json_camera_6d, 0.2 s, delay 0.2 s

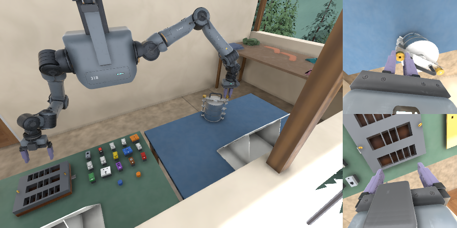R -676 226 868, -8 91 41, -93 7 -35, 94. L 396 -131 1200, 3 80 60, -100 3 0, 23. Base. Camera 835, -3 -80 -60
{"right": {"position": [-0.676, 0.226, 0.868], "rotation": [0.348, 0.411, -0.843, -0.934, 0.073, -0.350], "gripper": 0.094}, "left": {"position": [0.396, -0.131, 1.200], "rotation": [0.016, 0.600, -0.800, -0.999, 0.033, 0.005], "gripper": 0.023}, "base": [0.000, 0.000, 0.000]}

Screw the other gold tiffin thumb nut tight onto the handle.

{"right": {"position": [-0.676, 0.226, 0.868], "rotation": [0.347, 0.411, -0.843, -0.934, 0.073, -0.350], "gripper": 0.094}, "left": {"position": [0.397, -0.127, 1.204], "rotation": [0.017, 0.600, -0.800, -0.999, 0.034, 0.005], "gripper": 0.000}, "base": [0.000, 0.000, 0.000]}
